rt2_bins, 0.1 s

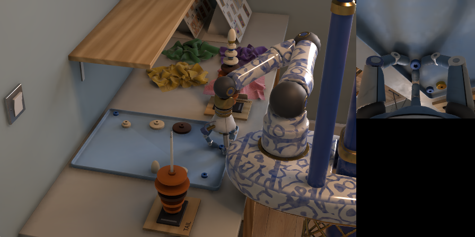R 289 -129 3, 0 0 -100, 50 -87 0, 28, tips 0 -22 132, 19 11 132, -18 11 132. Base. Camera -99 1492 1184, 27 -80 -54, -95 -32 -1

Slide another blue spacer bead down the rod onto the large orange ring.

0 128 128 128 128 128 128 211 128 130 128 126 126 128 130 127 128 128 128 128
